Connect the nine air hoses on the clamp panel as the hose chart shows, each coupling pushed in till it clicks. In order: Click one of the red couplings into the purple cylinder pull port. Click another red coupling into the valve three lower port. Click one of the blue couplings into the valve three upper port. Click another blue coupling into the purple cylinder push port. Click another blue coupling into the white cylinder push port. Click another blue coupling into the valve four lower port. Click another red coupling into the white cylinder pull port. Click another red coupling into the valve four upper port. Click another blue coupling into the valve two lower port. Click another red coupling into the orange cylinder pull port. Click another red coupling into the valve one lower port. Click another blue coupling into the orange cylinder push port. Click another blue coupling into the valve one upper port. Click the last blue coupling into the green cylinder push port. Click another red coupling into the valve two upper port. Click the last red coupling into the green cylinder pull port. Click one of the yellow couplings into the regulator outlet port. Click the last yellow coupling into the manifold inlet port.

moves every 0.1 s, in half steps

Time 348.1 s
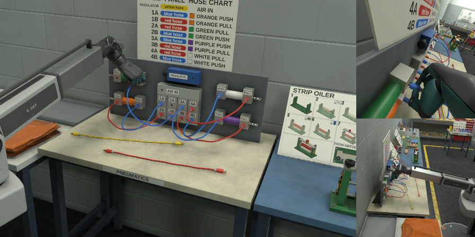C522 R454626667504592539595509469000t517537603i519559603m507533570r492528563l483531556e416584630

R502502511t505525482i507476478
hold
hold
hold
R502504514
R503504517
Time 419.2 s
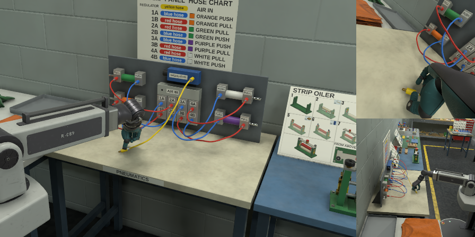C522 R451672592488599495493505600006t517530603i518566605m507537587r492532578l482532571e447620548

R504528501500476500500
R502524501500486500500
R502516501
R502510501
hold
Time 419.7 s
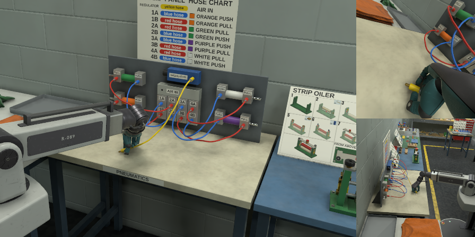C522 R452677592489599493481505598006t517530603i518566605m507537587r492532578l482532571e450625550

hold
hold
Rt501502501i500498500
Rt500504501i500495500
Rt500504500
Rt500503500i501495499
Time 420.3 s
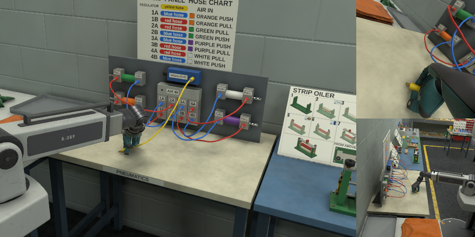C522 R452677592489599493481505598001t517533604i518562605m507537587r492532578l482532571e450625550

Rt500502500i501495499
Rt501505497i502492496m500499499r500499498l501500499
Rt502516490i503483488m500498496r500499496l501499497
Rt504525481i506477479l502499496
Rt504528480i505475477m500498496r500499496l502499496
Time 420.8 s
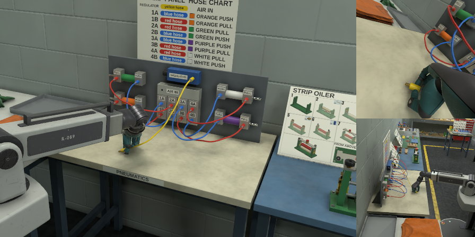C522 R452677592489599493481505598000t518535603i520558603m507535584r492531575l482531568e450625550

Ri506476478m500498496r500499496l502500496
Rm500498496r500499496l501499496
Rm500499496r500499496l501499496
Rm500499496r500499496l501499496
R502494501t504526479m500499496r500499496
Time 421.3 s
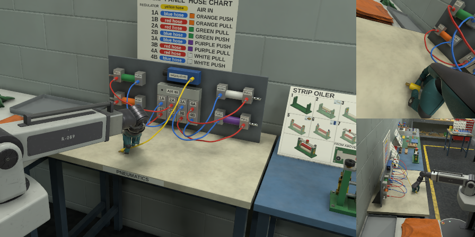C522 R452677592489599493481505598000t517536604i519558603m507533578r492529570l484530561e450625550

R502474504500506500500m500499496r500499496
R506456509499516502500m500499496r500499496l500501499
R510444517499530504500
R517444524499542504500m500500497r500500497l500501499
R518448530499550504500
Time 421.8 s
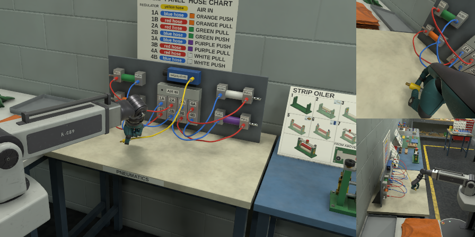C522 R453666596485599495501505600000t517536604i519559603m507531572r492528566l483530558e448616551

R518454533501554506500
R520460534501554506500m500501498r499500497l500500499
R522462535502556504500
R522464538502554504500
R523464541504554505500
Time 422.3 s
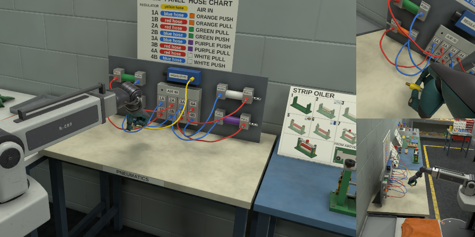C522 R458655605480598505548506588000t517537604i519559604m507532570r492528564l483531556e443607556

R523464543504554505500
R525462547505554503500
R529460553505554503500
R529460555504554505500
R531458559505554506500
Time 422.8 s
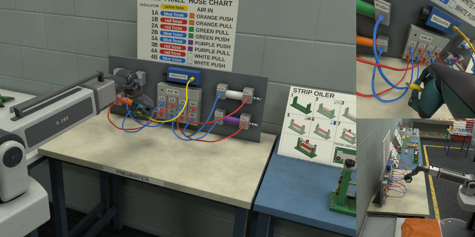C522 R465645618480596518583507556000t517537604i519559604m507533570r492528564l483531556e440599569

R533460560507552505500
R533462560506552502500
R532464555506554502500
R527470549506554502500
R526476543506554502500
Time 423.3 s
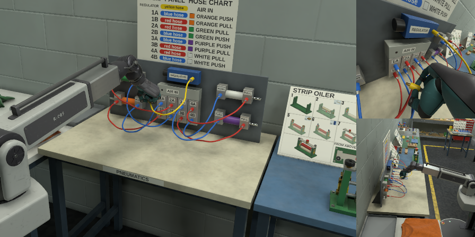C522 R473635633488595530599508512000t517537604i519559604m507533570r492528564l483531556e440592588

R523480543506554499500
R525484545506554499500
R526488550506550499500
R527494551503542500500
R524500549503528500500
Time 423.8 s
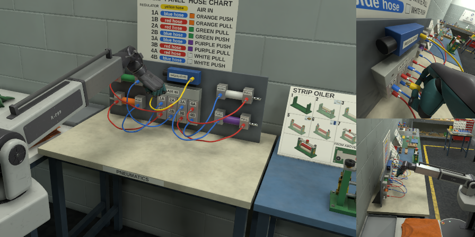C522 R479632645504593536594509468000t517537604i519559604m507533570r492528564l483531556e440589609

R519504543502514501500
R511504523500504500500
R505502506
hold
hold
hold
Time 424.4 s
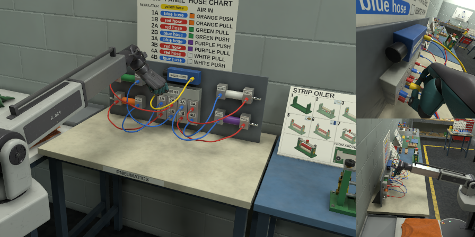C522 R482632651506593537592509462000t517537604i519559604m507533570r492528564l483531556e442589617

R501502506503502500500
R502502511504504498500
R503502512
R506500509
R505500506
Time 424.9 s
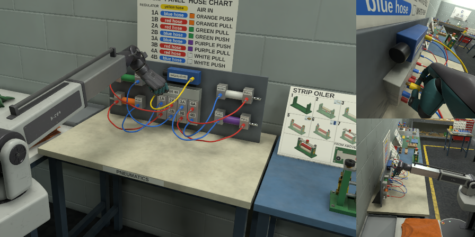C522 R482633653508592538591509461000t517537604i519559604m507533570r492528564l483531556e442590619

R505498506
R504500508
R504500508
R504500508
R505500511
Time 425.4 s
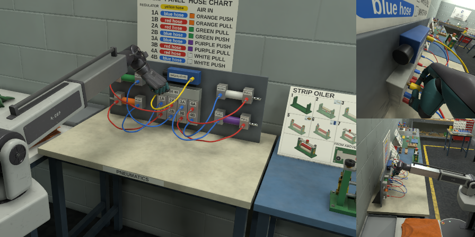C522 R483632655508592538591509461000t517537604i519559604m507533570r492528564l483531556e443590620

R503502512
R505502513t505525481i507475477r500501499
hold
hold
hold
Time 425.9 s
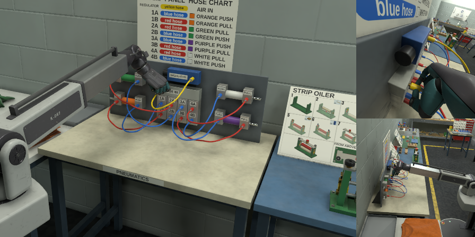C522 R483632656508592538591509460000t516537603i519559604m507533570r492529564l483531556e443590621

hold
R503502512
R503502517
R503502520
R502502521
R501502523
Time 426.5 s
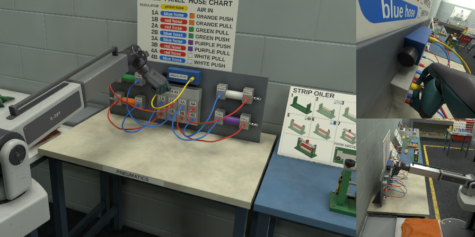C522 R483632657508592538591509460000t515537603i519560604m507533570r492529564l483531556e443590623

R500502520
R500502517
hold
R500502510
R500502503
R500502497
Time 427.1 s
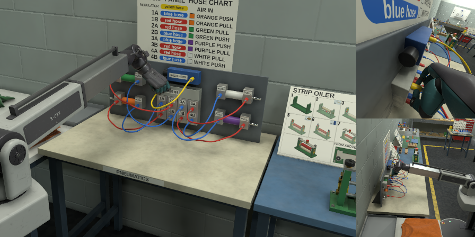C522 R483632657508592539591509460000t515537603i519560603m507533570r492529564l483531556e443590623

R499502494
R498502496
R498500496499500502500
hold
R500500497
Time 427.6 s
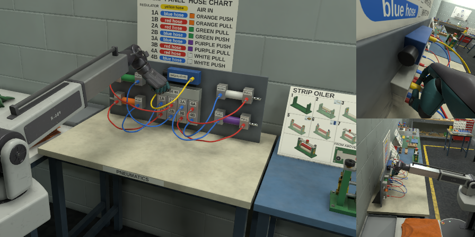C522 R483633657507592538591509460000t517537603i519560603m507533570r492529564l483531556e443589622

hold
Rt503520487i505479485
R500500497t501507496i502492496
R501500498t500499500i500501500r500500499
Rr499500500
Rt500499499i499500499r499500500
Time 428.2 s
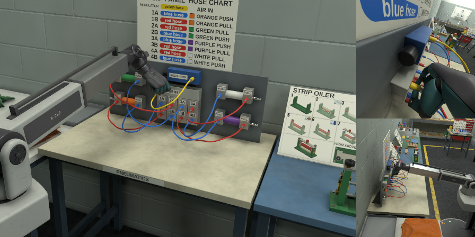C522 R483633657507592538591509460000t517535604i519562604m507533570r492529564l483531556e443589622

Rt500499499i500500499r500500499
R501496498t500497500i500502500r501500500
R498478489t500495501i499504500
R491456474t500496500
R475438455i500501501m500501506r499500503l500501504
R463428439500500497500m500502509r499501506l500500505
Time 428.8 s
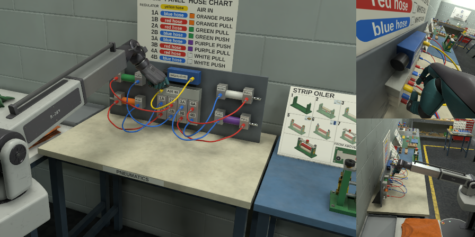C522 R482627653507592538591509460004t517530604i518566604m507533570r493529565l483531556e441583617

R470434412m500502509l500501509
R489448391m499502508l500500505
R514466380498500499500t500500501m499502507r500501503l500500506
R532478380m500501506r500501503l500500505
R542486380498500499500m500501504r500501503
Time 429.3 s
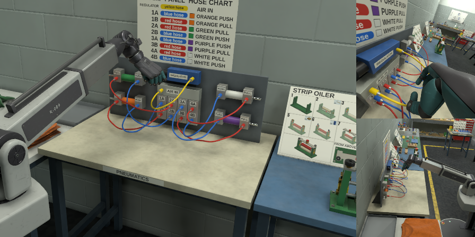C522 R479613625509592538592507461006t517530604i518565605m506536584r492530574l482531566e438574592

R550488378r500501503
R553492381498502499500r500501503l500501502
R555494382l500501502
R556494383m500500501l500501502
R557494386497500498500l500501502
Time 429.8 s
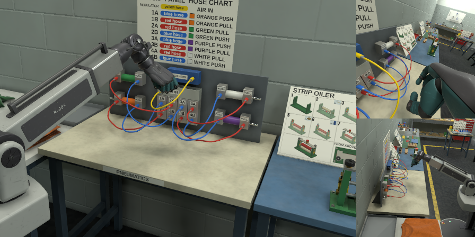C522 R493610594510592538592506460006t517530604i518565605m506536586r492532578l482532569e447573564

R558496384
R559498387
R560498385498502499500
R559498387
R558498384498502496500
